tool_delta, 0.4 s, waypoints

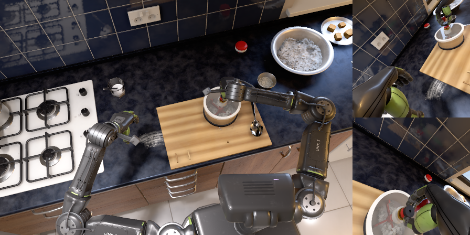R 160 1100 657, 0 100 -1, 1 1 100, 20, tips 15 29 124, 24 65 125, 6 65 125, -10 40 58, -21 40 53. L -218 1024 461, 4 100 2, -28 3 -96, 73, tips 15 -2 125, 21 -90 125, 4 -91 125, -13 -91 121, -28 -90 109. Base. Camera 1263, -4 89 45, 100 4 0

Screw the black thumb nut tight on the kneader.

R499501501501500602486t500511497i499495499m500493498r500501500l500501499 L500500500500500500499t500500499i500500500m500500500r500500500l500500500 B500500500
